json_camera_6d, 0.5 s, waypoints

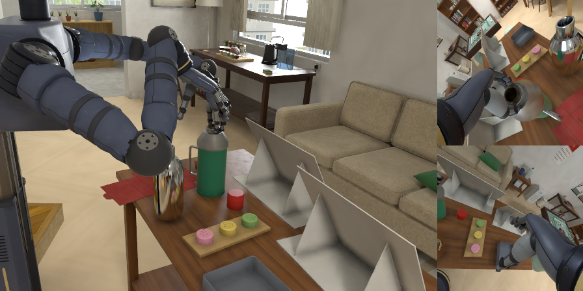R -44 -80 1036, -5 92 38, 98 -3 20, 96, tips 15 -12 123, 21 106 124, 4 106 125, -13 107 122, -28 104 102. L -17 -68 1434, -5 92 38, -46 -36 81, 46, tips 14 -15 125, 25 -77 125, 6 -76 125, -10 -40 60, -21 -40 54. Camera 749, 5 -92 -38
{"right": {"position": [-0.044, -0.080, 1.036], "rotation": [-0.201, -0.380, 0.903, 0.978, -0.035, 0.204], "gripper": 0.096, "thumb": [0.015, -0.012, 0.123], "index": [0.021, 0.106, 0.124], "middle": [0.004, 0.106, 0.125], "ring": [-0.013, 0.107, 0.122], "little": [-0.028, 0.104, 0.102]}, "left": {"position": [-0.017, -0.068, 1.434], "rotation": [-0.887, 0.135, -0.442, -0.459, -0.362, 0.811], "gripper": 0.046, "thumb": [0.014, -0.015, 0.125], "index": [0.025, -0.077, 0.125], "middle": [0.006, -0.076, 0.125], "ring": [-0.010, -0.040, 0.060], "little": [-0.021, -0.040, 0.054]}}

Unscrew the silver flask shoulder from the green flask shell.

{"right": {"position": [-0.043, -0.080, 1.036], "rotation": [-0.201, -0.380, 0.903, 0.979, -0.034, 0.203], "gripper": 0.096, "thumb": [0.015, -0.012, 0.123], "index": [0.021, 0.106, 0.124], "middle": [0.004, 0.106, 0.125], "ring": [-0.013, 0.107, 0.122], "little": [-0.028, 0.104, 0.102]}, "left": {"position": [-0.017, -0.065, 1.433], "rotation": [-0.384, 0.335, -0.861, -0.922, -0.191, 0.337], "gripper": 0.031, "thumb": [0.019, -0.046, 0.117], "index": [0.022, -0.062, 0.122], "middle": [0.006, -0.064, 0.121], "ring": [-0.010, -0.042, 0.056], "little": [-0.021, -0.041, 0.052]}}
